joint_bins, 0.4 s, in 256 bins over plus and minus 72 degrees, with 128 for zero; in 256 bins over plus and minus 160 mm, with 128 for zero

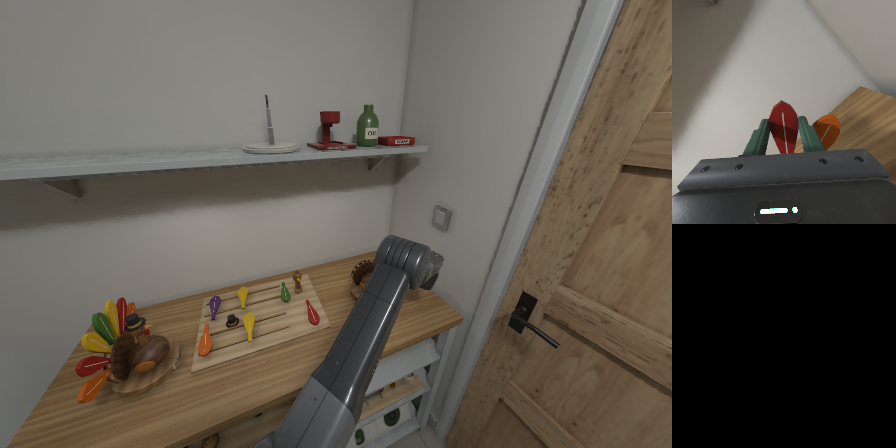R joints 60 68 43 100 65 -69, 631 -571 1045, 100 5 -1, 3 -72 -69, 41. Torso joints 494. Base. Camera -83 -38 1569, 84 -34 -42, -37 -93 0

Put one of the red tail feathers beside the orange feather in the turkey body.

128 128 130 129 128 126 83 128 128 128 128
